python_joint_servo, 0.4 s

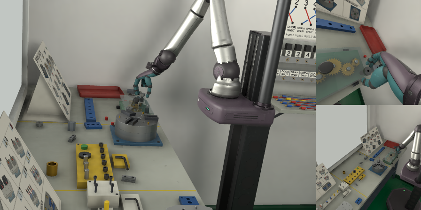R joints 60 24 19 131 48 -15 -46, 356 -274 71, -2 0 -100, 64 -77 -1, 44, tips 15 17 124, 24 77 125, 6 76 126, -10 40 66, -21 39 60. Torso joints 705. Base. Camera 806 1627 631, -26 -92 -30, -97 23 11
arm.servo_j([1.042, 0.415, 0.331, 2.284, 0.842, -0.263, -0.799])
arm.gripper.move(0.044)
arm.move_thumb(0.015, 0.017, 0.124)
arm.move_index(0.024, 0.077, 0.125)
arm.move_middle(0.006, 0.076, 0.126)
arm.move_ring(-0.010, 0.040, 0.066)
arm.move_little(-0.021, 0.039, 0.060)
torso.move(0.705)
base.move(0.000, 0.000, 0.000)

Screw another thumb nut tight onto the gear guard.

arm.servo_j([1.710, 0.634, 0.861, 2.177, 0.082, 0.069, -0.941])
arm.gripper.move(0.045)
arm.move_middle(0.006, 0.077, 0.126)
arm.move_ring(-0.010, 0.041, 0.066)
arm.move_little(-0.021, 0.039, 0.059)
